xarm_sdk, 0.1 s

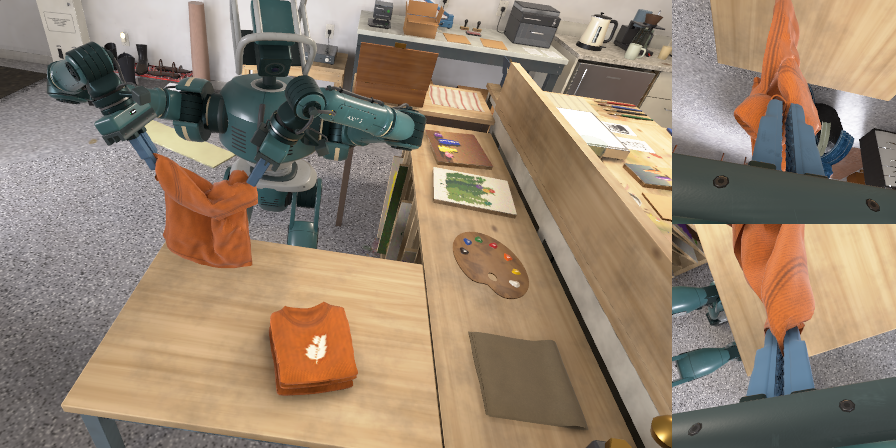R 459 -158 323, 4 45 -89, 99 -16 -4, 3. L 465 50 321, -2 -45 -89, 100 -3 0, 5. Base. Camera 1211 208 802, -79 3 -61, -6 99 12
right.set_servo_cartesian([458.8, -157.7, 322.9, -177.7, -27.0, 79.8])
right.set_gripper_position(25)
left.set_servo_cartesian([464.5, 50.4, 320.7, -179.8, 26.5, 88.2])
left.set_gripper_position(42)
base.move(0.0, 0.0, 0.0)

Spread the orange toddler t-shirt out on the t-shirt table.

right.set_servo_cartesian([455.4, -149.7, 355.5, -177.8, -31.0, 82.8])
right.set_gripper_position(37)
left.set_servo_cartesian([461.4, 61.9, 353.3, -179.7, 30.5, 88.3])
left.set_gripper_position(55)
